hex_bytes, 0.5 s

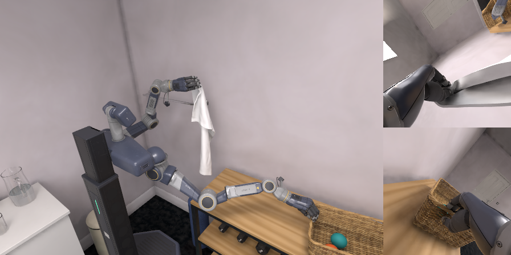R 488 891 821, 42 88 -24, 77 -48 -41, 3, tips 16 39 123, 22 57 124, 4 58 123, -12 58 123, -27 62 110. L 8 341 1268, 93 3 35, -35 16 92, 0, tips 16 -39 125, 21 -51 126, 3 -49 124, -12 -47 122, -28 -49 110. Camera 999, -4 42 91, 100 8 0

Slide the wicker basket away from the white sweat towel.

79992A8B27DF7C3869FFF8008008008008008008008008008008008008008008008038057F48017499E4FFF800800800800800800800800800800800800800800800
